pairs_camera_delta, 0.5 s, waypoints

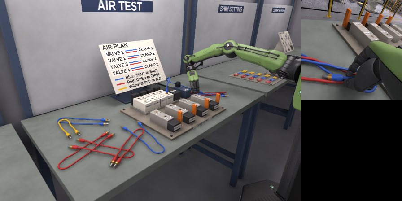R 315 -68 1391, 23 93 29, -14 32 -94, 0, tips 18 37 125, 21 56 126, 6 34 92, -12 88 121. Base. Camera 1361, 0 -92 -39

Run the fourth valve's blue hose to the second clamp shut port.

position x=+0 y=-21 z=-9 rotation rx=+0.0 ry=+0.0 rz=+0.0 thumb thumb_x=-1 thumb_y=+2 thumb_z=-1 index index_x=+0 index_y=-1 index_z=+0 middle middle_x=+0 middle_y=-1 middle_z=+0 ring ring_x=+0 ring_y=+0 ring_z=+0 | base forward=+0 left=+0 turn_left=+0.0
